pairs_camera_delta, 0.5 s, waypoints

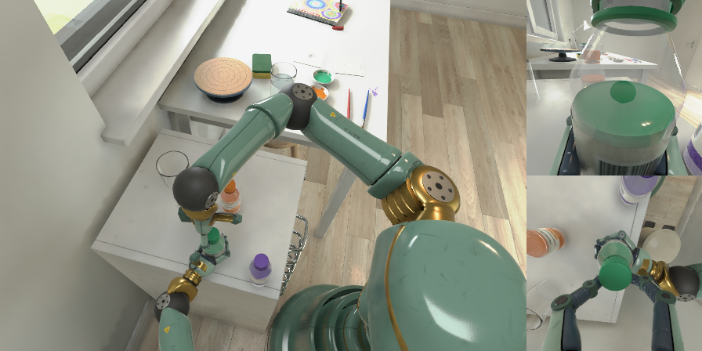R -108 116 587, -4 55 83, -2 83 -55, 20, tips 0 -14 94, 0 17 95. L -93 133 663, 49 -72 50, 87 44 -23, 0, tips 0 9 90, 0 0 91. Camera 701, 4 -55 -83

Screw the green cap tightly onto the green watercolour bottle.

R: position x=+1 y=+0 z=+0 rotation rx=+0.1 ry=+0.2 rz=+0.1 grip=+9 thumb thumb_x=+0 thumb_y=-5 thumb_z=+0 index index_x=+0 index_y=+6 index_z=+1 | L: position x=-2 y=+0 z=+0 rotation rx=-0.4 ry=+0.5 rz=-0.7 thumb thumb_x=+0 thumb_y=-23 thumb_z=-19 index index_x=+0 index_y=+26 index_z=-20
